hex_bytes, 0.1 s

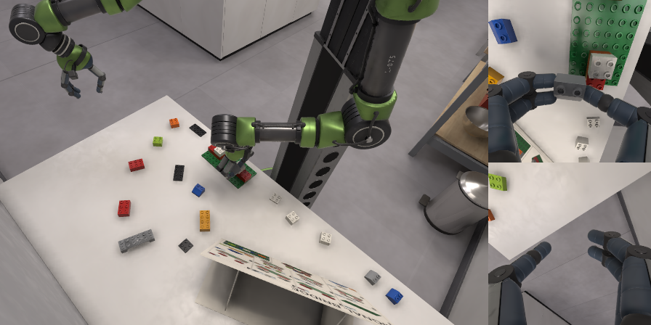R -426 665 746, 1 100 1, -94 1 -34, 46, tips 0 -33 146, 12 31 146, -12 31 146. L 55 798 563, -4 100 -5, 73 6 69, 26, tips 0 21 127, 12 -22 130, -12 -22 129. Base. Camera 1629, 9 80 60, 99 -11 0

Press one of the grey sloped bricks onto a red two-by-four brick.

800800800800800800A1D8008008008008008008008008007D98718468037F57D1E9A800800800800800800800800800800800800
